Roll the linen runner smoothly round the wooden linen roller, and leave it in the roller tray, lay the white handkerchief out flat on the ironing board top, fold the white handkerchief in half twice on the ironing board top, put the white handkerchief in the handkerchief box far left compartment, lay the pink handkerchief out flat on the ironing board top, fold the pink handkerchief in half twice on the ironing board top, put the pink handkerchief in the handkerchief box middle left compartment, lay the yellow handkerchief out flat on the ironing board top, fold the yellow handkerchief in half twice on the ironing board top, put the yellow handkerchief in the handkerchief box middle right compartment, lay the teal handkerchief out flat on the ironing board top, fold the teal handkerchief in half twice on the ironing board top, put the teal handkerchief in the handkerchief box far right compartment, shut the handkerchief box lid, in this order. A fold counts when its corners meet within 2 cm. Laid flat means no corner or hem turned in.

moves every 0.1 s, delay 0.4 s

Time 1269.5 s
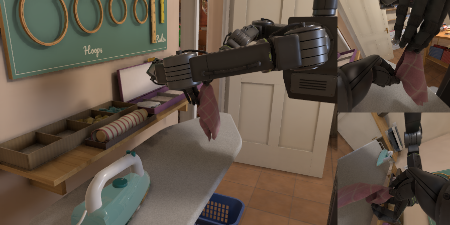C517 R534554517456589511446484417000t512537603i517547606m503545605r489541602l477542592e604510596 L526572526552583480448513416000t512467606i517456606m504458607r489461602l477460592e508530446

R500505496499505500500 L490488497502488500500
R500504495499506500500 L490488496502487501500
R500504495499506500500 L491488495502487501500
R500504495499506500500 L491488494502486501500
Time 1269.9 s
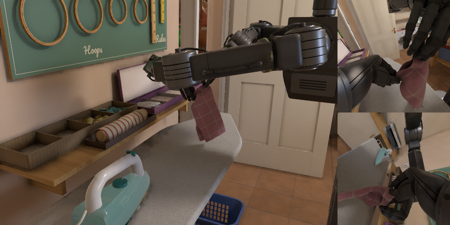C517 R533555516456589512443482420000t512537603i517547606m503545605r489541602l477542592e602512595 L522568526553584488458514410000t512467606i517456606m505458607r489461602l477460592e507529442

R499505495499506500500 L491487494502486501500
R498506495499506501500 L491486494502486501500
R498506495499506501500 L491485493502486501500
R498506497500506500500 L491486493502487501500
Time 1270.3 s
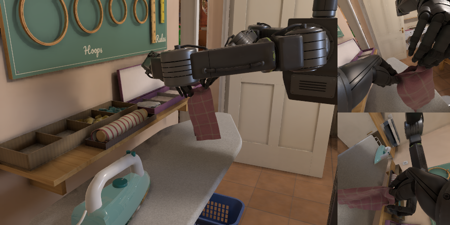C517 R533556515457589514438482424000t512537603i517547606m503545605r489541602l477542592e599515593 L518564525554584498472516405000t512467606i517456606m505458607r489461602l477460592e506526434

R498504498500505500500 L494489495
L497494497501494500500
hold
hold
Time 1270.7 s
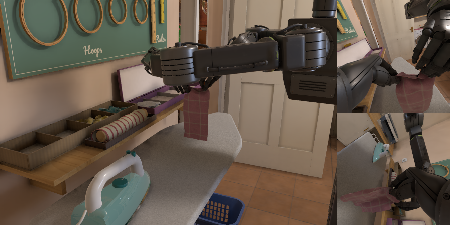C517 R532558514458589515434481428000t512537603i517547606m503545605r489541602l477542592e598517592 L515560524553585507484517403000t512467606i517456606m505458607r489461602l477460592e506524429

L501500500500500500500
R502501499
hold
hold
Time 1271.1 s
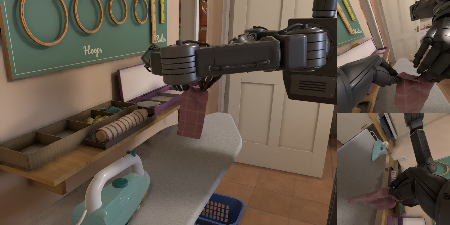C517 R532558513458589517431481430000t512537603i517547606m503545605r489541602l477542592e596518591 L514558523552585511491518402000t512467606i517456606m505458607r489461602l477460592e506523425

hold
hold
hold
hold
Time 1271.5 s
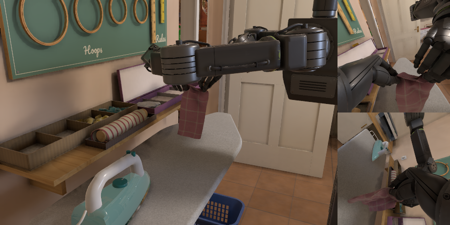C517 R532558513458589517431481430000t512537603i517547606m503545605r489541602l477542592e596518591 L514558523552585511491518402000t512467606i517456606m505458607r489461602l477460592e506523425

hold
hold
hold
hold
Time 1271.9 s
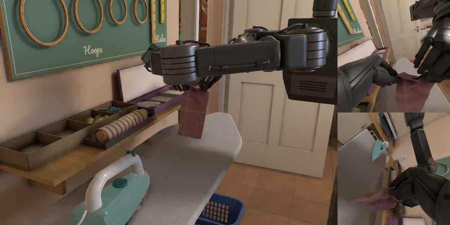C517 R532558513458589517431481430000t512537603i517547606m503545605r489541602l477542592e596518591 L514558523552585511491518402000t512468606i517456606m505458607r489461602l477460592e506523425

hold
R501501499500499500500 L500500500500501500500
R502501499500497500500 L500500501500503500500
R502501499500496500500 L499500502500504500500
R502501500500496500500 L498500502500505500500
R502501500500496500500 L498500502500504500500
R502501499499496500500 L498500502500504500500
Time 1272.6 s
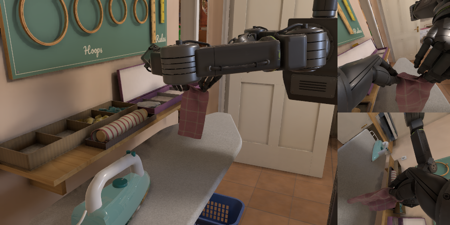C517 R532558513458589516431481430000t512537603i517547606m503545605r489541602l477542592e596518591 L514558523552585511490518402000t512468606i517456606m505458607r489461602l477460592e506523425

hold
hold
R502500499500499500500 L500500500
hold
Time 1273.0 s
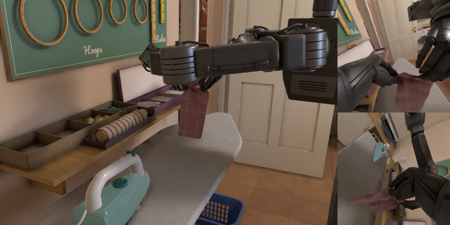C517 R532558513458589515434481427000t512537603i517547606m503545605r489541602l477542592e597518592 L513558524552585508486518403000t512468606i517456606m505458607r489461602l477460592e506523427

hold
hold
hold
R501501500
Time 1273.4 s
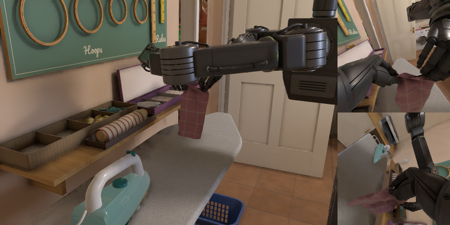C517 R532558513457590513436480426000t512537603i517547606m503545605r489541602l477542592e597518592 L513558524553585507484518403000t512468606i517456606m505458607r489461602l477460592e506523429

R501502500 L501501500
R502506501 L502507501499500501500
R502511503499501499500 L504513503499500503500e500499504
R503515505 L505518505499499504500
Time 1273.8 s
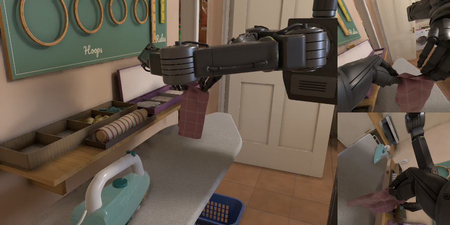C517 R532558513457590513436481426000t512537603i517547606m503545605r489541602l477542592e597518592 L513558524553585507484518403000t512468606i517456606m505458607r489461602l477460592e506523429

R503517506498502498500 L507520506499499505500
R504518508 L508520507499499505500
R504519509499502499500 L509520508499499505500
R506519510 L509520509
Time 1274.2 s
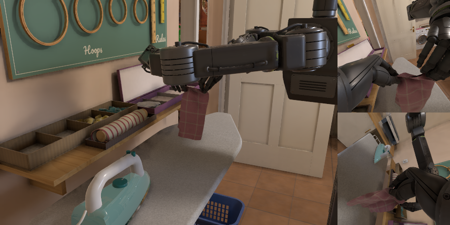C517 R532560513458590513436481426000t512537603i517547606m503545605r489541602l477542592e598519593 L513560525551586507484517403000t512468606i517456606m505458607r489461602l477460592e506524429

R508519511499501500500 L509520511499500502500
R509518513 L508520512
R510517514499500501500 L508519513498501501500
R510517515 L509518515
